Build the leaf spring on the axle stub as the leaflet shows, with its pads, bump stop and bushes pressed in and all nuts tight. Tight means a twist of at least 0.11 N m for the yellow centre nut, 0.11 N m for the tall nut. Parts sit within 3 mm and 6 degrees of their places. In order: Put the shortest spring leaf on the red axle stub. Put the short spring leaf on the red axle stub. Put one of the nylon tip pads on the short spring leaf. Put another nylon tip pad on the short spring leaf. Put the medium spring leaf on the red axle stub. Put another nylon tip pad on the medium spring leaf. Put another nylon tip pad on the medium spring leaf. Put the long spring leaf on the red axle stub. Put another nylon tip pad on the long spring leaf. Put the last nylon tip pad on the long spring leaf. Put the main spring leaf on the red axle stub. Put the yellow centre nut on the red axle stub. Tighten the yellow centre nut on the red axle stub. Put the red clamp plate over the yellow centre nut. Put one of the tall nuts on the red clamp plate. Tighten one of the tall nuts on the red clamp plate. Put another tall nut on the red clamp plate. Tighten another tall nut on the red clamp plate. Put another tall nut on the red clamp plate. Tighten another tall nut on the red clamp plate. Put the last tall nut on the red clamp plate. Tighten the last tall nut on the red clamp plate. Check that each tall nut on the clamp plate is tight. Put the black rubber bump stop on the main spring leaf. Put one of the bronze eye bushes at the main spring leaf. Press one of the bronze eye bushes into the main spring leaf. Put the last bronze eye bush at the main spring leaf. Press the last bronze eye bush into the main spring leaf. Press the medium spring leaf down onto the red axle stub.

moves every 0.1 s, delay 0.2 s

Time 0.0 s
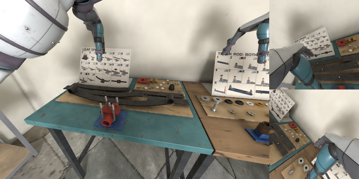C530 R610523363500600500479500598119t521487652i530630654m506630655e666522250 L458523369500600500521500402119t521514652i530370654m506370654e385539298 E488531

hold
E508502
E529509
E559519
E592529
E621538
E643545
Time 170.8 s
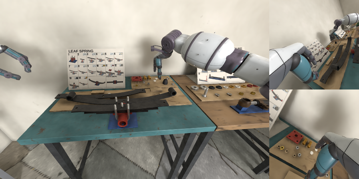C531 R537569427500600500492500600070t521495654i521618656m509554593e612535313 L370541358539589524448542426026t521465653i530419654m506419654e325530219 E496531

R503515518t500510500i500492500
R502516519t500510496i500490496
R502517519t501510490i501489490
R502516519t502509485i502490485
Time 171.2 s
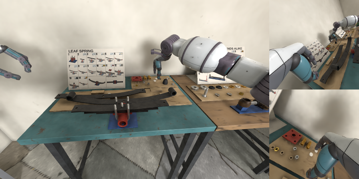C531 R538575434500600500492500600053t521508654i521609655m509554593e608537315 L370541358538589524448542426026t521465653i530419654m506419654e325530219 E496531

R501516518t502508485i503491485
R501516516t501507489i502491490e489504506
R501516512t501508494i502491495
R502514509t500509498i501491499
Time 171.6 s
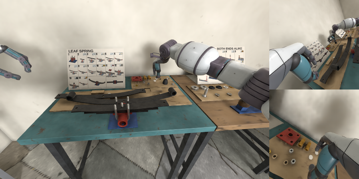C531 R539582442500600499492501600032t524521639i524594640m509554593e602541319 L370541358538589524448542426026t521465653i530419654m506419654e325530219 E496531

R501510506t500509499i500495500
R501509504t500504500i500500501
R500507503t501499499i501495499m500500498
R500505502t500496500i500499500m500500499
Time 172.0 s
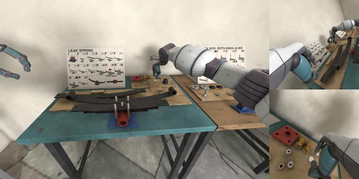C531 R539587446500600500492500600017t524531634i526583635m509554593e599542320 L370540358539589524448542426026t521465653i530419654m506419654e325530219 E496531

R500502501t500501500i500499500
Rt500502500i500499500
Rt500507498i501493497m500500497
R500500500t500501500i500501500m500500501
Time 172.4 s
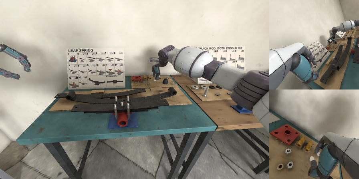C531 R539589447500600500492500600017t524531633i526582635m509554592e598543320 L370540358539589524448542426026t521465653i530419654m506419654e325530219 E496531

Rt500501501
R500503500t500499501i499504502
R500506500
R501508499
